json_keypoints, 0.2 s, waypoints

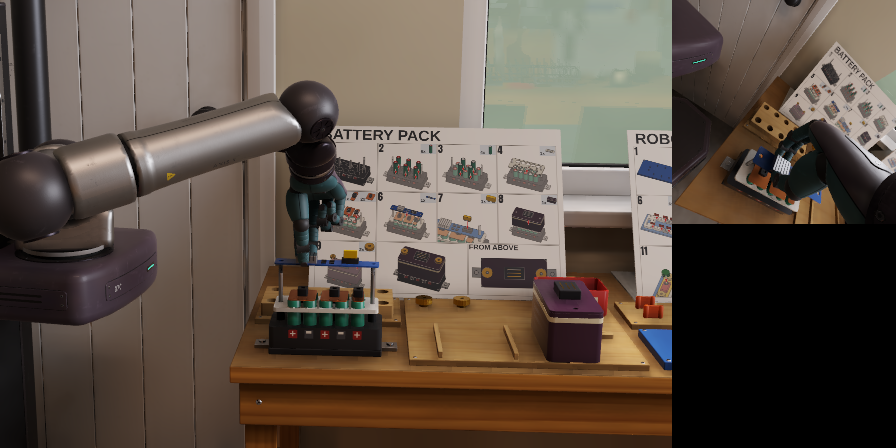R 419 3 127, 2 0 -100, -14 99 -1, 19, tips 16 28 124, 24 61 125, 7 62 125, -10 43 56, -22 41 51. Base. Camera 734 -1326 475, -20 96 -22, 98 20 1
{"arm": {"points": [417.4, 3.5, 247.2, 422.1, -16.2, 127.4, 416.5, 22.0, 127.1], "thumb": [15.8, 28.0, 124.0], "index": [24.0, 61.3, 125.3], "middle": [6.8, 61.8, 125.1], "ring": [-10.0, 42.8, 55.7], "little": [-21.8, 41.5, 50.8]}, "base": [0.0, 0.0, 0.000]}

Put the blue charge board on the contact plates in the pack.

{"arm": {"points": [417.9, 3.5, 243.6, 421.1, -8.9, 123.7, 417.4, 14.8, 123.5], "thumb": [18.2, 48.7, 117.2], "index": [21.8, 50.4, 122.3], "middle": [6.0, 52.1, 121.1], "ring": [-10.1, 43.0, 55.3], "little": [-21.4, 41.5, 50.9]}, "base": [-0.3, -0.1, 0.000]}
